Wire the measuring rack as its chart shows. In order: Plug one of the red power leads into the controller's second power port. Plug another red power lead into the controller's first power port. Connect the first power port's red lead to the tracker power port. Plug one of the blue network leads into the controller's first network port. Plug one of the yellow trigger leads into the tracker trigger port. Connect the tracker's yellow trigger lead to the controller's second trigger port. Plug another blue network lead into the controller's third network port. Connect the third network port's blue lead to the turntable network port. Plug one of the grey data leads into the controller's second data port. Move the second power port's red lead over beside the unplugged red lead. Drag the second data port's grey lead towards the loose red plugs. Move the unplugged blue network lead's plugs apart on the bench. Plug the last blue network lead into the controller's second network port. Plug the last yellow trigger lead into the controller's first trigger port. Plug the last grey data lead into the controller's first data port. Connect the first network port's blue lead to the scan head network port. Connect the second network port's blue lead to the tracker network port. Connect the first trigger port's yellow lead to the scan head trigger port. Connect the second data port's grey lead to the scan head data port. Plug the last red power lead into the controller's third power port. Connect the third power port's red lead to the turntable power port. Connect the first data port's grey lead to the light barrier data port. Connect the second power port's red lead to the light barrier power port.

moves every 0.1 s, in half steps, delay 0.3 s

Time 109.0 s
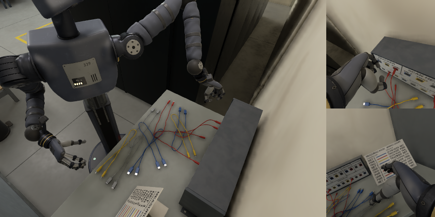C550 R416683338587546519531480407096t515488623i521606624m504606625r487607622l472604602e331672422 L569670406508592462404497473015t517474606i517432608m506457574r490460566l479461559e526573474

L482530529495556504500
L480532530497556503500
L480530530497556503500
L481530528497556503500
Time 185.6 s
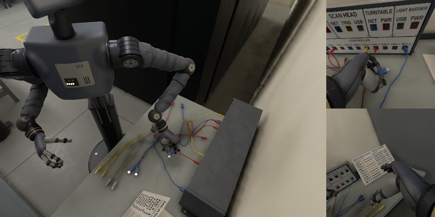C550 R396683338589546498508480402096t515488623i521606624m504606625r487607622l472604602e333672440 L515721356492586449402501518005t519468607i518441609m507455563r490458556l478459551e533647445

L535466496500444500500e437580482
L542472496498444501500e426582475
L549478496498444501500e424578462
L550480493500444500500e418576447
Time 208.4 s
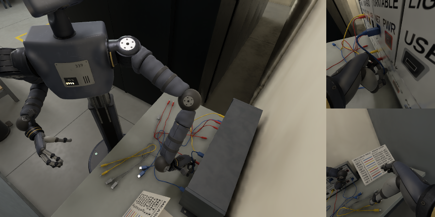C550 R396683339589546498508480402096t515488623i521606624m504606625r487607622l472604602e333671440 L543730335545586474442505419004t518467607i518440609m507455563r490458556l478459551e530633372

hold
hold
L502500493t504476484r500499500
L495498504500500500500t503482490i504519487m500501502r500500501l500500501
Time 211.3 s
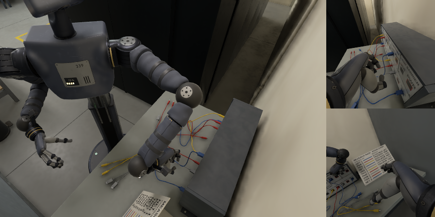C550 R396683338589546498508480402096t515488623i521606624m504606625r487607622l472604602e333671440 L520691327552585488459512410012t517472606i518433608m506457573r490460565l479461559e525613360

L484520522497502500500
L461538544494506499500
L444554562493508498500
L437564572490508497500
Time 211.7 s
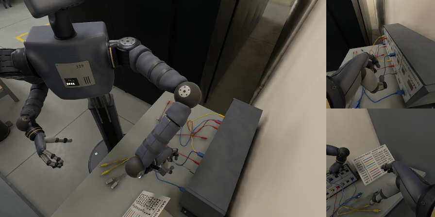C550 R396683338589546498508480402096t515488623i521606624m504606625r487607622l472604602e333672440 L518689328553584490462513409014t517474606i518432608m506457574r490460566l479461559e523610358

L439568583489508498500
L446568588490508500500
L455564594491508502500
L468558601491506504500
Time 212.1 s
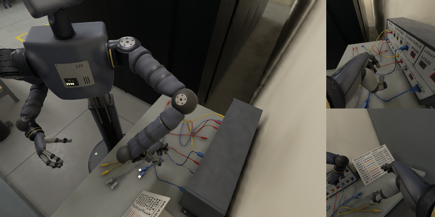C550 R396683338589546498508480402096t515488623i521606624m504606625r487607622l472604602e333672440 L507700340553583483457509410014t517474606i518432608m506457574r490460566l479461559e522618357

L487546610490504507500
L511534614490502510500
L537522612491498512500
L556514605494494512500e573502595
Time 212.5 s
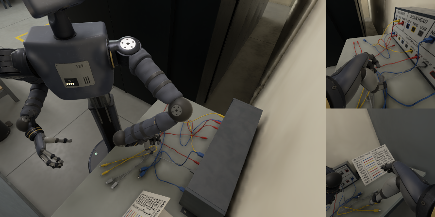C550 R396683338589546498508480402096t515488623i521606624m504606625r487607622l472604602e333672440 L497715362551581472451500413014t517474606i518432608m506457574r490460566l479461559e519631358

L571518595497486510500e585502634
L579530583502478506500e574498647
L585546561507470502500e549494623
L586556541510464500500e527498590
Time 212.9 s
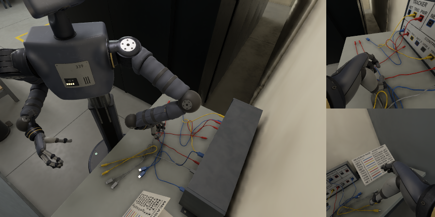C550 R396683338589546498508480402096t515488623i521606624m504606625r487607622l472604602e333672440 L505720386545583469454491412014t517474606i518432608m506457574r490460566l479461559e530635373

L568550521512466499500e511504549
L548538507510474500500
L526524501506484501500
L511512502503492500500
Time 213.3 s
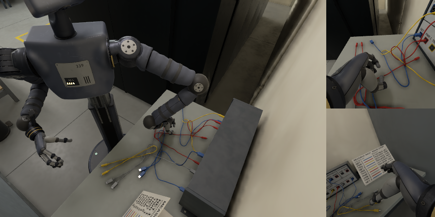C550 R396683339589546498508480402096t515488623i521606624m504606625r487607622l472604602e333672440 L524730399550585484476496403014t517474606i518432608m506457574r490460566l479461559e542635399

L504504502
hold
hold
hold
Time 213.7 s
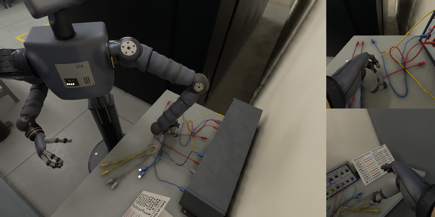C550 R396683338589546498508480402096t515488623i521606624m504606625r487607622l472604602e333672440 L529735400551586493487500401014t517474606i518432608m506457574r490460566l479461559e542636401

hold
hold
L498498501
hold
L499498498
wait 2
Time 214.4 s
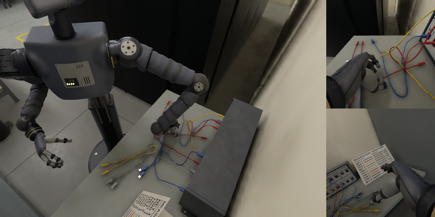C550 R396683338589546498508480402096t515488623i521606624m504606625r487607622l472604602e333672440 L529735400551586493487500401014t517474606i518432608m506457574r490460566l479461559e542636401

L500514497t500497500i500503500
L502530496502502499500t500496499i500505498m500500499r500500499
L501536494t500497500i500503500m499500500r499500500
L501532494t500496499i501505498m500500499r500500499l500500499
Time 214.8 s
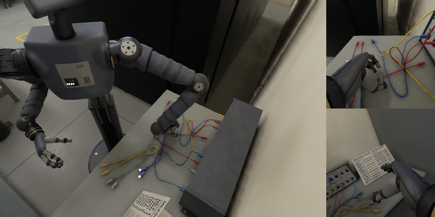C550 R396683338589546498508480402096t515488623i521606624m504606625r487607622l472604602e333672440 L529734399551586493487500401014t517474606i518432608m506457574r490460566l479461559e542636401

L500528497t500500501i500500501m500500501r500500501l500500501
L500522500t500498499i500504499m500500499r500500499l500500499
L498512501t500502501i499498501m500500501r500500501l500500501
hold
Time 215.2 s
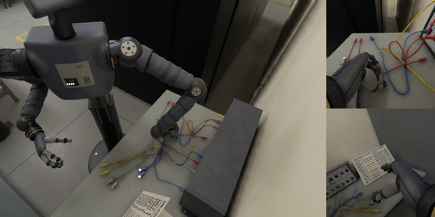C550 R396683338589546498508480402096t515488623i521606624m504606625r487607622l472604602e333672440 L529741398552585493486501401008t517470606i518436607m506457574r490460566l479461559e539640398

hold
Lt500496500i500504500
Lt500495500
Li501505500r500500499
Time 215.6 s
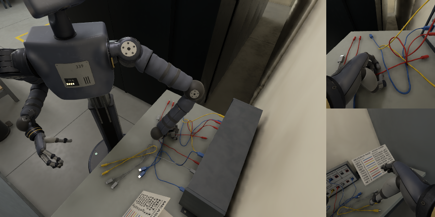C550 R396683338589546498508480402096t515488623i521606624m504606625r487607622l472604602e333672440 L529744398552585493486501401007t517469606i518437607m506457574r490460566l478461559e538642397

Li501505500
Lt500499500i501505500
Lt500499500i500505500
Lt500498500i500505500
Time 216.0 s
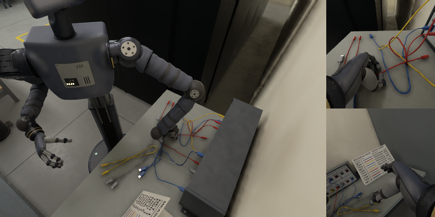C550 R396683338589546498508480402096t515488623i521606624m504606625r487607622l472604602e333672440 L529744398551585493486500401003t517466606i518440608m506457574r490460567l478461560e538642397

Lt500497500i500505500
Lt500496500
Li501505499
Lt500496499
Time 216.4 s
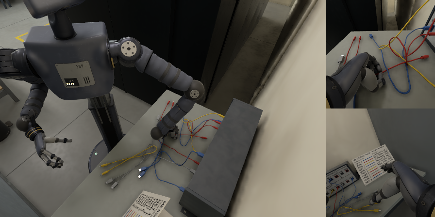C550 R396683338589546498508480402096t515488623i521606624m504606625r487607622l472604602e333672440 L529744398551585493486500401000t517465607i519445608m506457574r490460566l478461560e538642397

Lt500495499i501504498
Lt500497499i500501498
Lt501490494i502510493m500500499r500500499l501500498
Lt503482487i504518486m500500497r500500497l501500497
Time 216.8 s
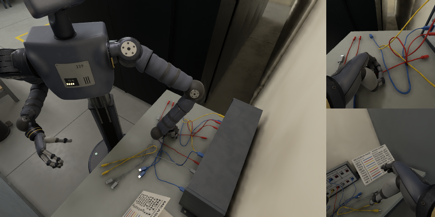C550 R396683338589546498508480402096t515488623i521606624m504606625r487607622l472604602e333672440 L529744398551585493486500401000t517462607i519449609m506457574r490460566l478461560e538642397

Lt504475481i506523479
L497500500m500500497r500500497l501500497
L488492501m500500497r500500497
L475484504m500500497l501500497
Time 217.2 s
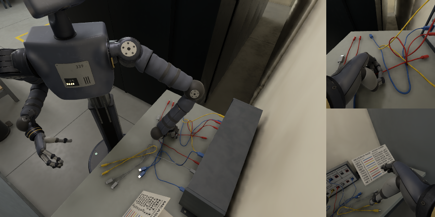C550 R396683338589546498508480402096t515488623i521606624m504606625r487607622l472604602e333672440 L529744398551585493486500401000t517461607i519449608m506457573r490460565l479461558e538642397

L471482504i506523480m500500497r500500497
L468482504m500500497l500500498
L466486505m500500497r500499497l500500498
L462492506t504475480i506523479m500500497l500499498
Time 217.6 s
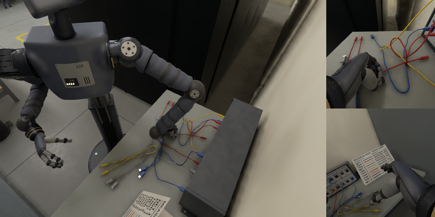C550 R396683338589546498508480402096t515488623i521606624m504606625r487607622l472604602e333672440 L526743399551585493486501401000t517461607i519449608m506457569r490460561l479461555e538642397

L460496507m500500497
L460496507m500499498r499499499l500499499
L460498507m500499498l500499499e486516481
L459498506m500499499r499499499
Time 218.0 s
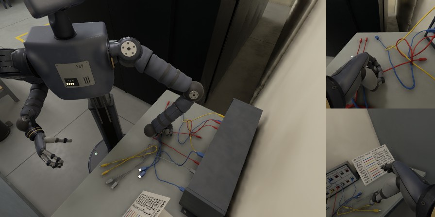C550 R396683338589546498508480402096t515488623i521606624m504606625r487607622l472604602e333672440 L519740400551585493486500401000t517461608i519449609m507457566r491460558l479461553e537644396

L459496506r500499499l500499499
L460496507r500498499
L460498507
L462498506
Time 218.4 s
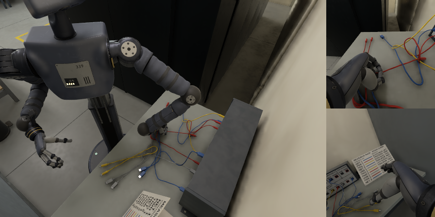C550 R396683338589546498508480402096t515488623i521606624m504606625r487607622l472604602e333672440 L510739401551585493486500401000t517461608i519449609m507455563r490459557l479459551e534647392

L477498502
L493500500
hold
hold
